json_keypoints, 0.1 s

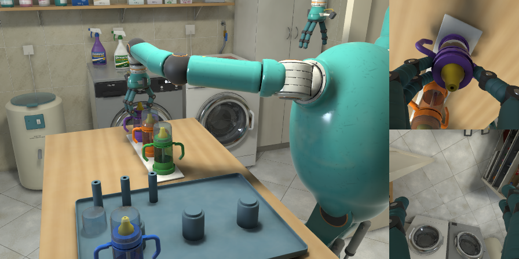R 336 -284 338, 0 0 -100, 0 100 0, 126, tips 0 -75 146, 12 74 147, -12 74 147. L 579 421 125, 0 0 -100, 7 -100 0, 52, tips 0 34 145, 12 -36 146, -12 -35 146. Base. Camera -595 1083 580, 73 -57 -37, -62 -79 0
{"right": {"points": [335.2, -284.2, 457.6, 335.6, -357.1, 337.5, 335.6, -211.0, 337.7], "thumb": [0.0, -74.9, 145.6], "index": [11.5, 73.6, 146.7], "middle": [-11.5, 73.6, 146.7]}, "left": {"points": [579.3, 420.1, 244.7, 581.3, 384.7, 124.6, 576.1, 456.5, 124.9], "thumb": [0.0, 33.9, 145.2], "index": [11.5, -35.7, 146.2], "middle": [-11.5, -34.8, 146.0]}, "base": [0.0, 0.0, 0.000]}

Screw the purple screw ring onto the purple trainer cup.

{"right": {"points": [335.5, -283.8, 457.8, 335.9, -356.8, 337.7, 336.0, -210.7, 337.9]}, "left": {"points": [579.3, 421.1, 241.7, 569.1, 394.3, 121.8, 587.0, 448.5, 121.7], "thumb": [0.0, 12.5, 140.0], "index": [11.5, -13.5, 141.4], "middle": [-11.5, -19.6, 143.3]}}
